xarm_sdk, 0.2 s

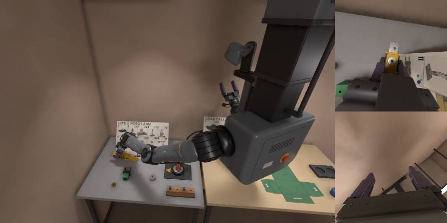R 503 -247 599, 68 0 73, 0 100 0, 94. L 663 552 82, 26 43 -86, 85 -53 0, 36. Base. Camera -361 591 1017, 79 -35 -50, -40 -92 1
right.set_servo_cartesian([502.7, -247.4, 599.1, 0.3, 43.1, 0.1])
right.set_gripper_position(850)
left.set_servo_cartesian([662.8, 551.5, 81.6, -179.8, -30.2, 58.1])
left.set_gripper_position(322)
base.move(0.0, 0.0, 0.0)

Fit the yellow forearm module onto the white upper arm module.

right.set_servo_cartesian([502.5, -247.3, 600.0, 0.3, 43.0, 0.1])
left.set_servo_cartesian([663.2, 551.5, 82.7, -179.9, -30.2, 58.2])
left.set_gripper_position(1)
